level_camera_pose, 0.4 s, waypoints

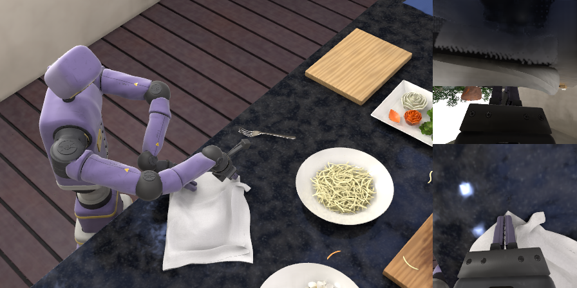R -36 1424 1100, 32 90 28, 67 0 -75, 2. L -167 1424 1063, 69 72 -1, 1 0 100, 8. Camera 1440, -5 75 65, 100 6 0
R491856525532590528567500425002 L458856516569572499501500600008

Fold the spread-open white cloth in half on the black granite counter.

R491857525532591528566500425006 L452856519569572499501500600009
